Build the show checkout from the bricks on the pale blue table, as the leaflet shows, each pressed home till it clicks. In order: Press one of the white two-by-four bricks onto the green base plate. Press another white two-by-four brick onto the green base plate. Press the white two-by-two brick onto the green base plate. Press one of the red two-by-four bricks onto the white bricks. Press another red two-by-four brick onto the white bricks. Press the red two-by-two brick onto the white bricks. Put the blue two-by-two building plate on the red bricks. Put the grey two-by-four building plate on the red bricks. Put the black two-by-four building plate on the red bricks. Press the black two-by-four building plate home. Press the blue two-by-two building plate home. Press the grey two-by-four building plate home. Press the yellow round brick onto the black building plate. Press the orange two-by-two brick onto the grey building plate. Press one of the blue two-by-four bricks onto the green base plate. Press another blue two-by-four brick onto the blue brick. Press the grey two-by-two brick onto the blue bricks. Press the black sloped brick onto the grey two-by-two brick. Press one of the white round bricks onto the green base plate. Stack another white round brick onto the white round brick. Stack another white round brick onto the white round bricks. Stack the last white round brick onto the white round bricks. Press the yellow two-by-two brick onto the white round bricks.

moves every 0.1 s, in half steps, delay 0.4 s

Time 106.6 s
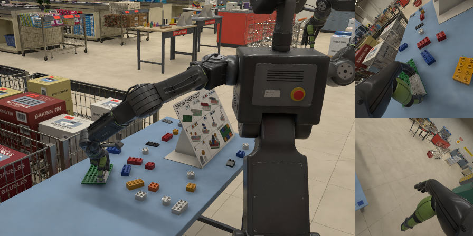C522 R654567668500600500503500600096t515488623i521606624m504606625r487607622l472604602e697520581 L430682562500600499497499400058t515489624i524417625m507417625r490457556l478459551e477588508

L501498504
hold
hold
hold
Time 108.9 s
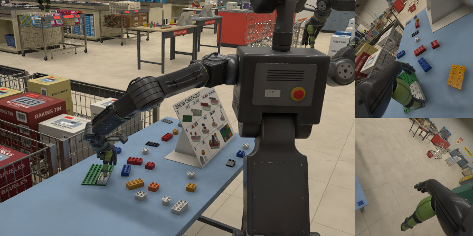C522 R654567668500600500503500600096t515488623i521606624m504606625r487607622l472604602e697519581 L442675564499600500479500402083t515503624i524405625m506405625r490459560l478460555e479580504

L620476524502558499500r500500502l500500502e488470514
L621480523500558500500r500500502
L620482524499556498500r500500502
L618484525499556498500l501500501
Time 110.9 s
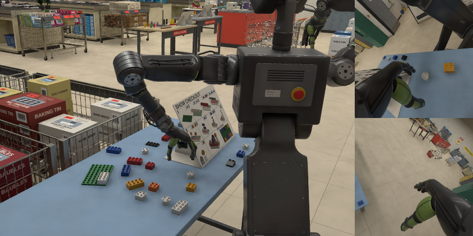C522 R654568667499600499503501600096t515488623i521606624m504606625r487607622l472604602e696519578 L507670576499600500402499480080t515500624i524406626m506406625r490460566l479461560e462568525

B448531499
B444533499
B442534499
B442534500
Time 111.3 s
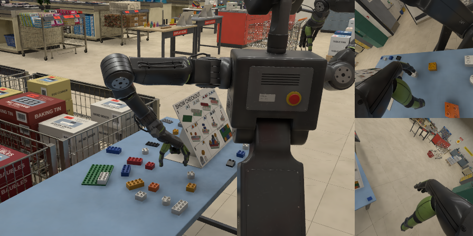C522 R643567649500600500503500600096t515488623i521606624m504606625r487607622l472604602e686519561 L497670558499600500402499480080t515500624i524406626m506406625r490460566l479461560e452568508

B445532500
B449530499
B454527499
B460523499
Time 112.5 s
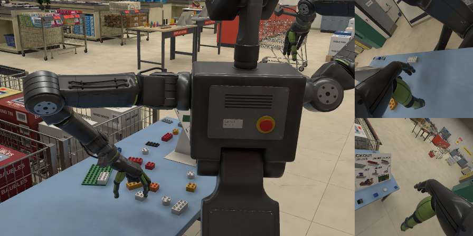C522 R612567598500600500504500600096t515488623i521606624m504606625r487607622l472604602e655520511 L465670508499600501402499481080t515500624i524406626m506406625r490460566l479461560e420568460

hold
hold
hold
hold
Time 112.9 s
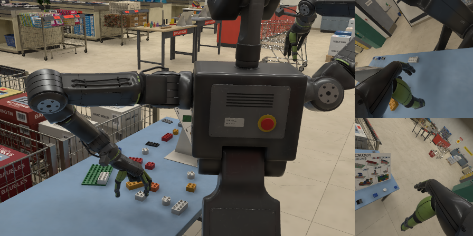C522 R613568599500600500504500600096t515488623i521606624m504606625r487607622l472604602e655519511 L466670509499600500402499481080t515500624i524406626m506406625r490460566l479461560e421568459

L526502505500512500500t500488500i500510500m500511500
L552506508500524500500t500487500i500512500m500512500e470500582
L578510516500536500500t500488500i500511500m500512500e462512631
L597512521500546500500t500496500i500504500m500505500
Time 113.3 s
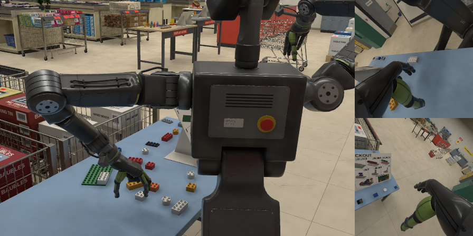C522 R612567599500600500504500600096t515488623i521606624m504606625r487607622l472604602e655519511 L466670508499600500402499482079t515500624i524406626m506407625r490460566l479461560e420568459

L608512522500552500500t500497500i500505500m500504500
L607512521500550500500t500497500
L602514517500546500500t500493500i499504500m500505499r500500499l500500499
L589514514500542500500t500498500i500501500m500501500r500501500l500499500
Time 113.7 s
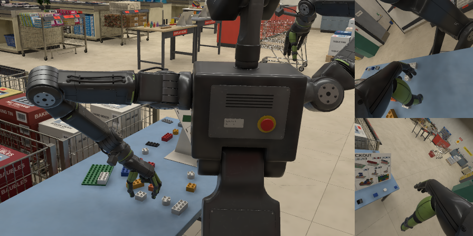C522 R612567599500600500504500600096t515488623i521606624m504606625r487607622l472604602e655520511 L481673511499600501400499506053t515487624i524418626m506420626r490460566l479461560e414572483

L565520508500534500500r500500501l500499500
L538522503500524497500r500500501l500500501e535534569
L517516499500512497500e521514537
hold
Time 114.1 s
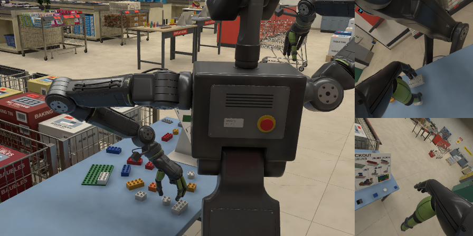C522 R612568599500600500504500600096t515488623i521606624m504606625r487607622l472604602e655520511 L502676515499600501409499541044t515482624i524422626m506424625r490460566l479461559e418589515

hold
L499498498
L499500498
L498510497
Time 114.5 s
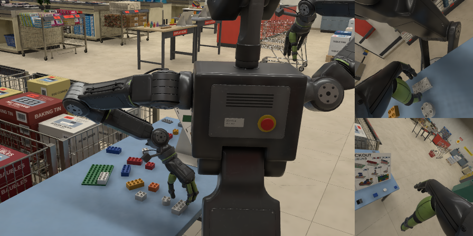C522 R613567599500600500504500600096t515488623i521606624m504606625r487607622l472604602e655519511 L507680516500600501414500551046t515484624i524422626m506423626r490460567l478461560e423594525

L494522495
L496526495501502502500
L499524496
L500514497500500500500
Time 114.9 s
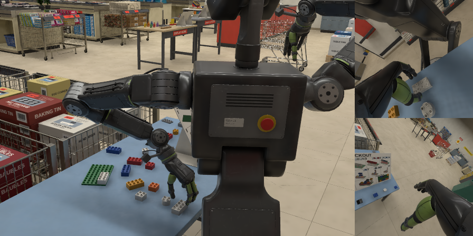C522 R613568599500600500504500600096t515488623i521606624m504606625r487607622l472604602e655519511 L507681516500600501414500550047t515484624i524422626m506423626r490460567l478461560e423594525

hold
hold
hold
hold
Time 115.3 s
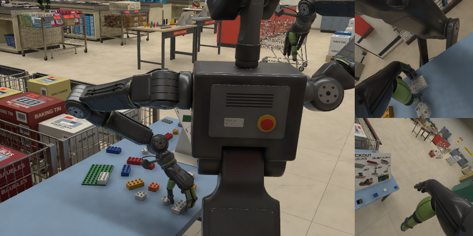C522 R613568599500600500504500600096t515488623i521606624m504606625r487607622l472604602e655519511 L506686515500600501414499551047t515484624i524422626m506423626r490460567l478461560e424596526

hold
L500500497
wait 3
L500500497t500488500i500512500m500512500
L500502497
Lt500488500i500513500m500513500
Lt500499500i500504500m500501500
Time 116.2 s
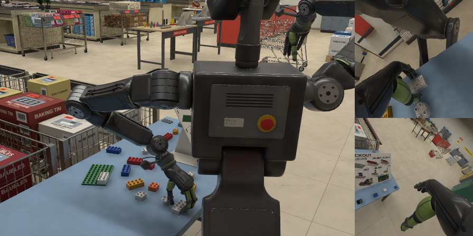C522 R613568599500600500504500600096t515488623i521606624m504606625r487607622l472604602e655519511 L506686515500600501414499551046t515483624i524423626m506423626r490460567l478461560e424596526

Lt501488497i499507498m500506497r500500498l501500498
L500496500t503474491i498512496m499512494r500500497l501500497
L500470500t504464485i497517493m499517492r500500497
L494442505t504466486i497517494r500500497l501500497
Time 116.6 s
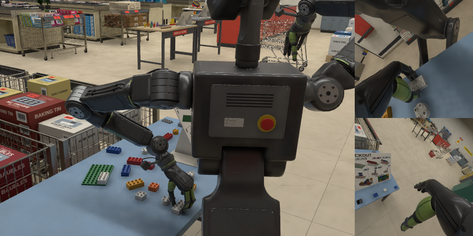C522 R613568599500600500504500600096t515488623i521606624m504606625r487607622l472604602e655519511 L506686515500600501414499551029t515476625i525433626m506432626r490460567l478461560e424597526

L463446531500494500500t504465486i497519494m499518493r500500497
L427464559500488500500t503466486r500500497l500500498
L408478577500484500500r500500497l500500498
L400486583500482500500
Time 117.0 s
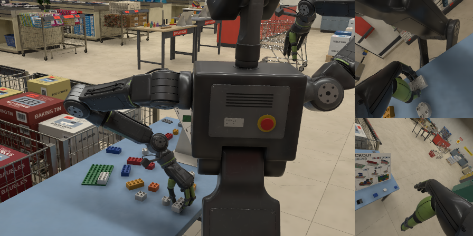C522 R613568599500600500504500600096t515488623i521606624m504606625r487607622l472604602e655519511 L506680516500600501414499551026t515474624i524433625m506433625r490460563l479461557e422593524

L398490584498482501500r500499497l500499498
L400490583501482502500
L401490582501482502500
L400490583500482500500r500499498l500499498
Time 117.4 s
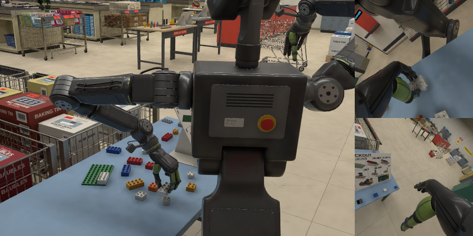C522 R612567599500600500504500600096t515488623i521606624m504606625r487607622l472604602e655519511 L485674533500600500408500539026t515474624i523433626m505433626r490460559l479461554e416583510

L402490583500482500500
L402490583500482503500
L401492582500482503500r499498499l500499499
L403494580501482502500e511506544
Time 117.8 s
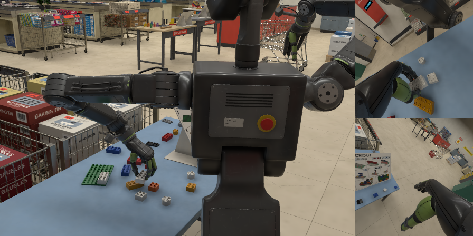C522 R612568599500600500504500600096t515488623i521606624m504606625r487607622l472604602e655519511 L463672551500600500404500527026t515474624i523433626m505433626r490459557l478459552e415581506

L408500577501482502500e516508551
L415506570501484502500e521516557
L444522546500488503500
L470532523500490503500
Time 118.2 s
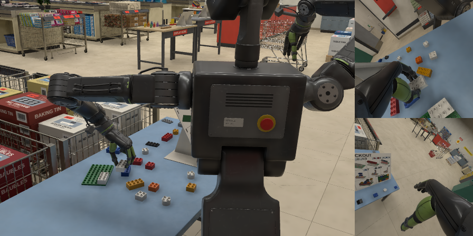C522 R612567599500600500504500600096t515488623i521606624m504606625r487607622l472604602e655519511 L442671569500600500401500513026t515474624i523433626m505433626r490457556l478458551e416582513

L488522507
L497508500
hold
hold
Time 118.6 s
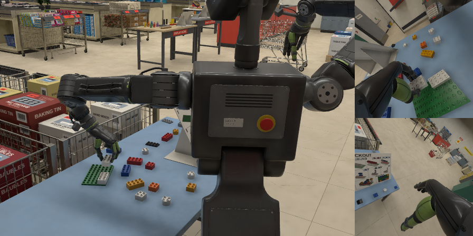C522 R612567599500600500504500600096t515488623i521606624m504606625r487607622l472604602e655520510 L431676578500600500400500505026t515474624i523433626m505433626r490457556l478458551e420586523

Lt502466486
hold
L504498495500502500500
L505500491499504498500
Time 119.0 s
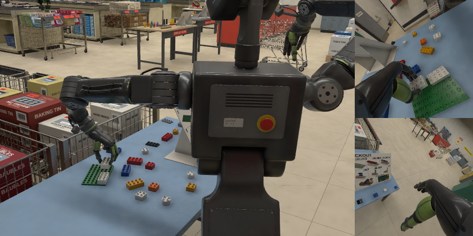C522 R612567599500600500504500600096t515488623i521606624m504606625r487607622l472604602e655520510 L431677578500600500400500505026t515474624i523433626m505433626r490457556l478458551e421587524

L505506491499504498500
L505510494
L505514496
L503518498
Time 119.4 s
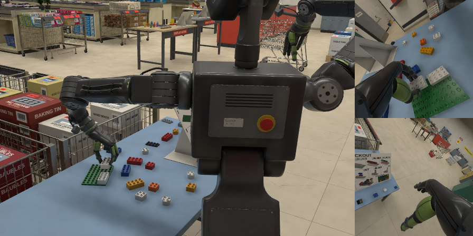C522 R612567599500600500504500600096t515488623i521606624m504606625r487607622l472604602e655520510 L431677578500600500400500506026t514473624i523433626m505433626r490457556l478458551e421587524

L502518499
L500510497
L502504496
hold
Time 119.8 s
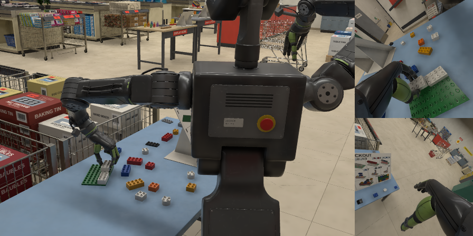C522 R612567599500600500504500600096t515488623i521606624m504606625r487607622l472604602e655520510 L432681577500600499400500507026t514473624i523433626m505433626r490457556l478458551e422589525

hold
hold
hold
hold
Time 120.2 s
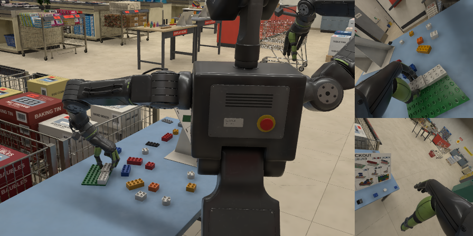C522 R612567599500600500504500600096t515488623i521606624m504606625r487607622l472604602e655520510 L432683577500600500400500507026t514473624i523433626m505433626r490457556l478458551e422590525

L502496499
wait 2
L503500498500498497500
L500502497500496497500
L500504497
L502504499
L502508499
L500514497
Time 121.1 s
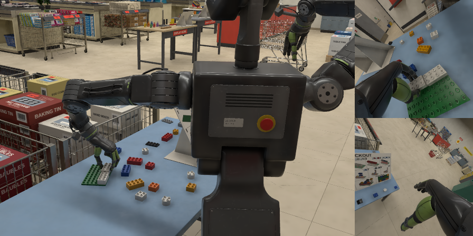C522 R612567599500600500504500600096t515488623i521606624m504606625r487607622l472604602e655520510 L432683577502600500400502506026t514473624i523433626m505433626r490457556l478458551e422591525

L499522496500500497500
L496528495499500496500
L499528496498500501500t505466486
L501520494497502510500
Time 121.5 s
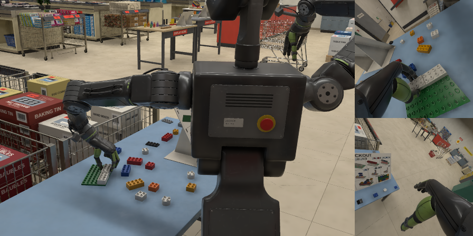C522 R613567599500600500504500600096t515488623i521606624m504606625r487607622l472604602e655519510 L432684577502600500400502505025t514473624i523433626m505433626r490457556l478458551e423592526

L499508496498502507500
L498498497499500498500
L498498497
L500498497500500500500
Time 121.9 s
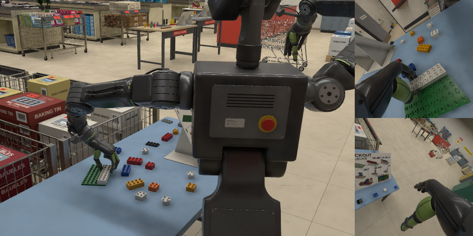C522 R613568599500600500504500600096t515488623i521606624m504606625r487607622l472604602e655520511 L432685577501600500400501505025t514474624i523434625m505434625r490457556l478458551e423593527

L502498496
hold
hold
hold
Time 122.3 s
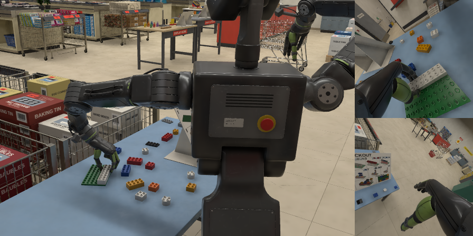C522 R612568599500600500504500600096t515488623i521606624m504606625r487607622l472604602e655520511 L432685577502600499400502505026t515474624i523434626m505434625r490457556l478458551e423592526

L500496497t502482495i499510497m500509497
L500492497t500501500i500501500m500501500
L502490499t500502500i500498500m500498500
L504486499t500503500i500495500m500496500
L509468493t500508500i500489500m500489500r500501502l500501501
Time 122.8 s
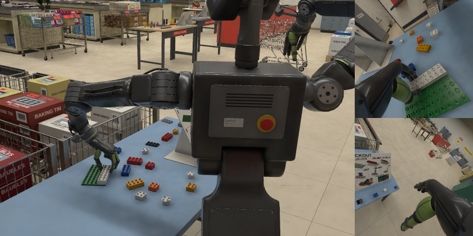C522 R612567599500600500504500600096t515488623i521606624m504606625r487607622l472604602e655520510 L432685576502600499400502505026t515474624i523434626m505434625r490457556l478458551e423592526

L518452481500504500500t500509500i500490500m500489500r501503503l501503503
L542460450500514500500t500505500i500494500m501493500r500502506l500501504
L568478422501522502500m501498500r500501504l501501503
L583488408501526502500l501501506
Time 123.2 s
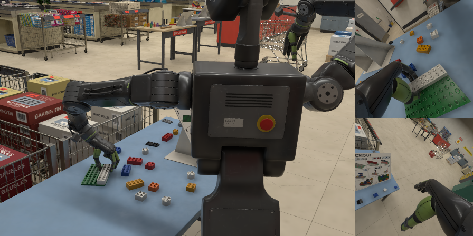C522 R612568599500600500504500600096t515488623i521606624m504606625r487607622l472604602e655520510 L432682576502600499400502505036t515480624i523428626m505429625r490457556l478458551e421590524

L586492405500528500500m500501500r500500502
L588496404500528500500r500500502
L585500404500528500500t501499500r500500502
L580502408500526500500r500500502
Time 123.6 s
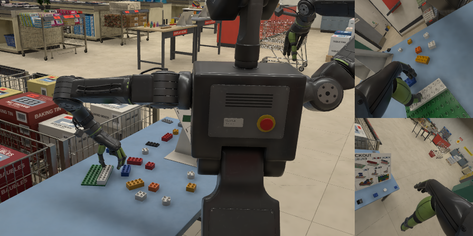C522 R612567599500600500504500600096t515488623i521606624m504606625r487607622l472604602e655520510 L442676564501600500401501517048t514485624i523422626m506422625r490460561l478460555e416583512

L574506415500524500500r500500502
L555512437500520500500r500500502
L535516460500514500500
L517512482
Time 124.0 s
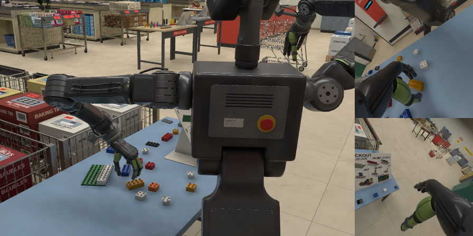C522 R612568599500600500504500600096t515488623i521606624m504606625r487607622l472604602e655520511 L460676544500600500407500537047t515484624i523422626m506423625r490460564l479461559e414581504

L505504494499502498500
hold
hold
hold
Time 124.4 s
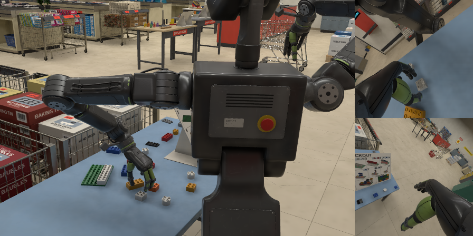C522 R612568599500600500504500600096t515488623i521606624m504606625r487607622l472604602e655520511 L471679533499600501412499548047t515484624i523422626m506423625r490460566l479461559e414582505

hold
hold
L500500500
hold
hold
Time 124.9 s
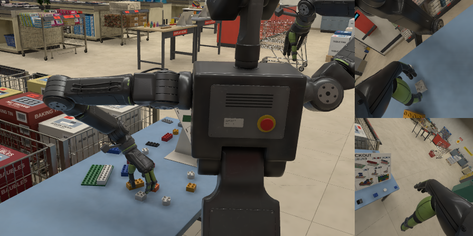C522 R612568599500600500504500600096t515488623i521606624m504606625r487607622l472604602e655520511 L471679532500600500413500549047t515484624i523422626m506423625r490460566l479461559e415582505

L500498497
hold
L502504499
L503516500503500500500
L504524499
L503526498
L500520497
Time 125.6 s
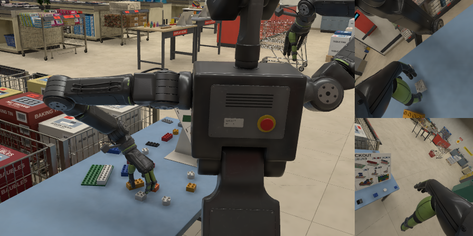C522 R612567599500600500504500600096t515488623i521606624m504606625r487607622l472604602e655520511 L471680533500600500413500548047t515484624i523422626m506423625r490460566l479461559e415583505

hold
L502500499
hold
hold
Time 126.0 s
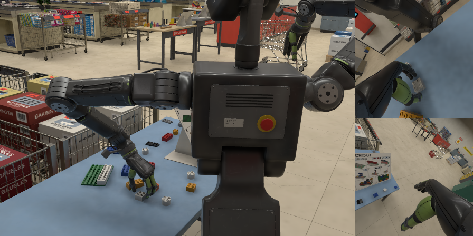C522 R612568599500600500504500600096t515488623i521606624m504606625r487607622l472604602e655520511 L471686533500600501413499549047t515484624i523422626m506423625r490460566l479461559e415585508

hold
L502500499t500494500i500507500m500506500
L502502499t500488500i500513500m500512500
Lt500489500i500513500m500512500
Lt500490500i500507500m500511500
Lt500496499i500504499m500502499
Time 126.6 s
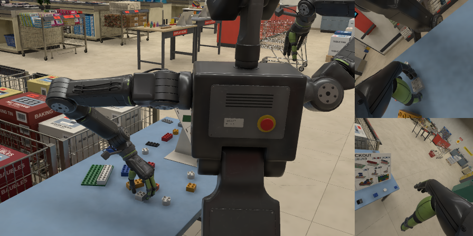C522 R612568599500600500504500600096t515488623i521606624m504606625r487607622l472604602e655520511 L471686533500600501413499549044t515483624i523424626m506424625r490460566l479461559e416585508

L499494498t501484495i499508497m500506496r500500498l500499498
L497470502500498500500t502473491i498513495m499511494r500500497l501500497
L491446512500494500500t503470489i498515495m499513494r500500497l501500497
L469446544500488500500i498516495m499514495r500500497l501500497
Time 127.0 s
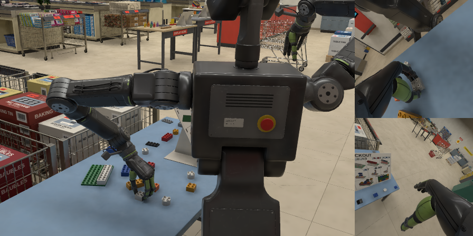C522 R612568599500600500504500600096t515488623i521606624m504606625r487607622l472604602e655520511 L471686533500600501413499549028t515476625i524433626m506433627r490460566l479461559e416585509

L447458579500482500500r500500497
L433472597498478501500r500500497l500500498
L430480602498478501500m500515494r500500497l500500498e507504535
L431484604500478500500e511506547
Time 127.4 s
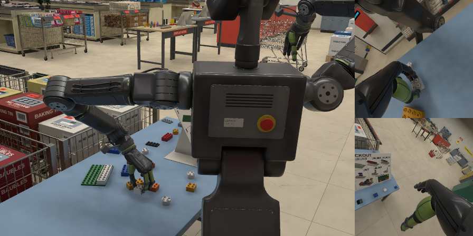C522 R612567599500600500504500600096t515488623i521606624m504606625r487607622l472604602e655519511 L466677540500600501410499543026t515474624i523434625m506433625r490460562l479461555e414582505

L430486605500478500500r500499498l500499498e516510556
L430488602500478500500e520514558
L432488601501478502500e525518562
L435494596501480502500r499499499l500499499e533522568
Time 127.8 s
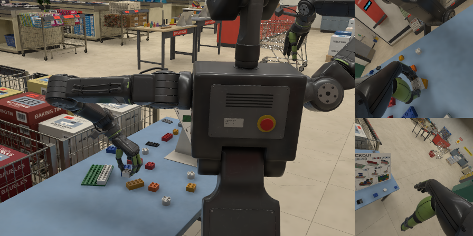C522 R612567599500600500504500600096t515488623i521606624m504606625r487607622l472604602e655519511 L451673562500600500404500527026t515474624i524434625m507433625r490460559l479461553e416582511

L442504585501482502500
L461520558501484502500
L480532530500488503500t504471490r500499499l500499499
L492526509
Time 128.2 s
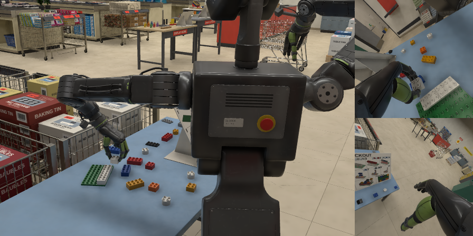C522 R612567599500600500504500600096t515488623i521606624m504606625r487607622l472604602e655519510 L438671581500600500401500514026t515474624i524434625m507433625r490459557l479460552e421586525

hold
hold
hold
L504508499501498502500
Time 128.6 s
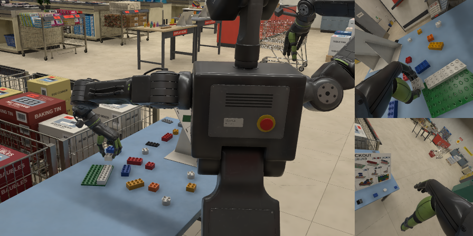C522 R612567599500600500504500600096t515488623i521606624m504606625r487607622l472604602e655520510 L432677590500600500400500505026t515474624i524434625m507433625r490458556l478458551e427593534

L506520498
L505524496
L502522499
L500514497
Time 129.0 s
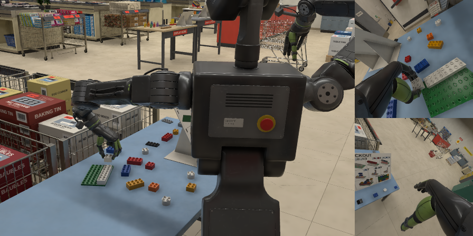C522 R612567599500600500504500600096t515488623i521606624m504606625r487607622l472604602e655520510 L432677590499600500400499505026t515474624i524434625m507433625r490458556l478458551e427593534

L502508496
hold
hold
hold
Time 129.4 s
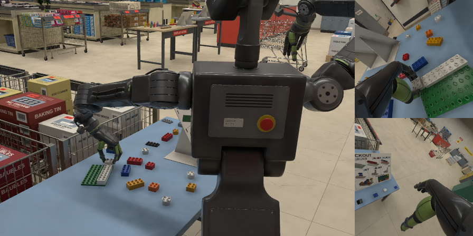C522 R612568599500600500504500600096t515488623i521606624m504606625r487607622l472604602e655520510 L432683590499600500400499504026t516474624i524434625m507433625r490458556l478458551e429596535

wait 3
L502496496
hold
L502496499
hold
hold
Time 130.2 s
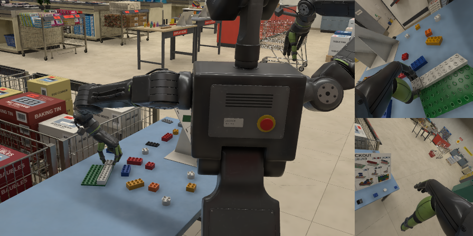C522 R612567599500600500504500600096t515488623i521606624m504606625r487607622l472604602e655520510 L432683589499600500400499504026t516474624i524434625m507433625r490458556l478458551e429596535

L502500499
L502504499
L503504498
L500504497
